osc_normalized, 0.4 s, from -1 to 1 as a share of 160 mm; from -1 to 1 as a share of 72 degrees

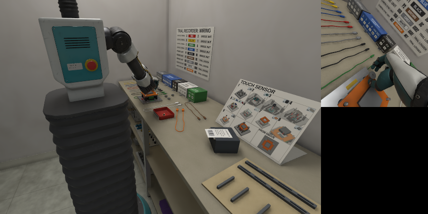R 453 -571 77, 2 -8 -100, 31 -95 9, 32, tips 15 23 124, 24 70 125, 6 70 125, -10 40 66, -21 39 60. Base. Camera -815 46 534, 80 -44 -41, -48 -88 -1

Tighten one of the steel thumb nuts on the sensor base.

[-0.002, 0.021, 0.010, 0.059, 0.026, 0.188, 0.34, 0.000, 0.000, 0.000, 0.000, 0.000, 0.000, 0.000, 0.000, 0.000, 0.000, 0.000, 0.000, 0.000, 0.000, 0.000, 0.000, 0.000, 0.000]
